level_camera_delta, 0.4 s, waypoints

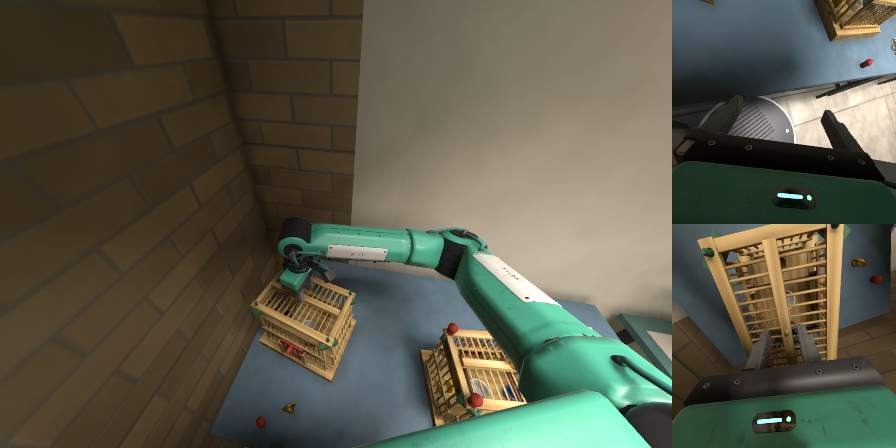R -86 547 355, 2 100 0, -43 1 -90, 36. L -25 722 -28, 60 69 41, 75 -32 -57, 110. Base. Head -10 40. Camera 810, 0 65 76, 100 0 0

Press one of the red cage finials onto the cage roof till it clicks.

R643493503500499501500 L501500500500500500500 B500500500
